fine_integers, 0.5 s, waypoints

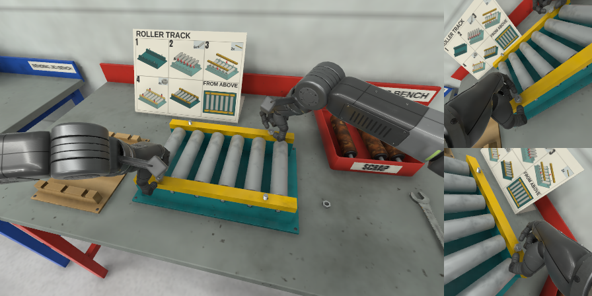R 634 -18 70, 0 -1 -100, 84 55 -1, 18, tips 17 24 106, 17 70 108, 7 43 74, -10 40 66, -21 39 60. L 418 238 70, 0 0 -100, -100 6 0, 18, tips 17 -24 107, 17 -69 107, 6 -44 74, -10 -40 66, -21 -39 60. Base. Camera 156 19 468, 70 16 -70, 20 -98 -3
63431,-1800,7038,14900,27619,-134,1772,1694,2388,10642,1707,6999,10787,657,4321,7391,-985,4038,6586,-2099,3879,5964,41850,23835,7002,21578,-22809,12,1795,1659,-2371,10686,1696,-6949,10745,598,-4383,7368,-957,-4022,6577,-2101,-3867,5954,0,0,0

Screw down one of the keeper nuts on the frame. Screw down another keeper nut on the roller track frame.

63660,-1681,6986,6037,30820,66,1797,1688,2442,10658,1683,7023,10767,657,4315,7393,-985,4025,6553,-2113,3917,5914,41792,23772,6972,27461,-15190,11,1791,1656,-2380,10684,1691,-6854,10738,577,-4398,7357,-960,-4032,6553,-2081,-3859,5952,-6,-5,0
